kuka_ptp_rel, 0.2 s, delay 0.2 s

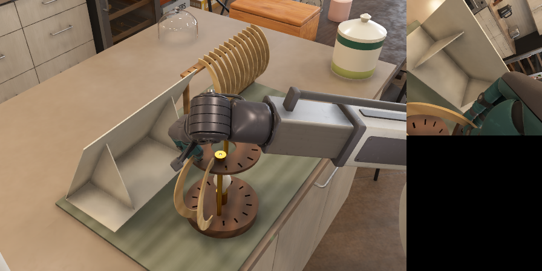R joints -32 105 126 -42 -97 44, 620 210 1179, -15 -31 -94, 89 -47 1, 0, tips 14 40 122, 23 54 121, 6 54 123, -8 29 64, -17 31 57. Torso joints 709. Base. Camera 358 812 1776, 28 -72 -64, -93 -36 -1

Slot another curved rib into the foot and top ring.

PTP_REL {A1 0.00, A2 -0.24, A3 -0.7, A4 0.02, A5 0.18, A6 0.16}
